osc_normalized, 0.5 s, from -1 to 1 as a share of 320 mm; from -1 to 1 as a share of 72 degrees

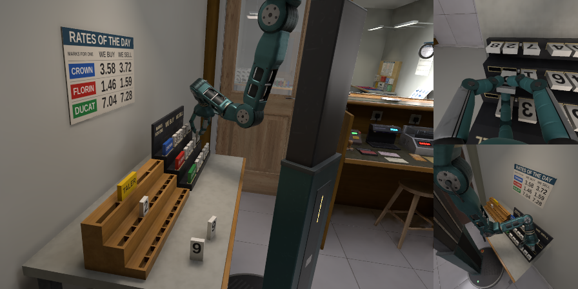R 464 -55 141, 26 -3 -97, -4 100 -5, 11, tips 0 -12 150, 10 6 150, -16 9 152. Base. Camera -436 857 503, 62 -72 -31, -74 -67 7

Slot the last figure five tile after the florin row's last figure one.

[0.003, -0.010, -0.029, 0.043, -0.038, 0.029, 1.00, 0.000, 0.000, 0.000, 0.000, 0.000, 0.000, 0.000, 0.000, 0.000, 0.000, 0.000, 0.000]
